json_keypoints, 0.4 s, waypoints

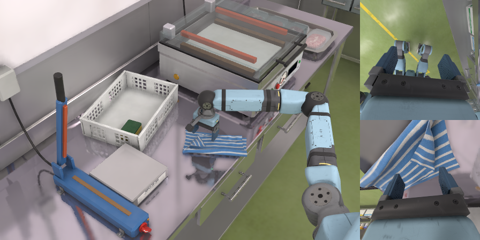R 316 -795 901, 0 -1 -100, 76 -65 1, 79. L 575 -14 1031, 0 0 -100, 0 -100 0, 94. Camera 609 420 2071, -11 -74 -66, -99 15 1
{"right": {"points": [315.3, -794.2, 1021.0, 277.8, -762.9, 900.7, 353.4, -826.8, 901.3]}, "left": {"points": [575.2, -14.1, 1150.7, 575.2, -71.0, 1030.7, 575.2, 43.0, 1030.7]}}

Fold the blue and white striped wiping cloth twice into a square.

{"right": {"points": [331.7, -795.1, 1031.5, 292.5, -769.1, 911.4, 371.3, -822.3, 911.7]}}
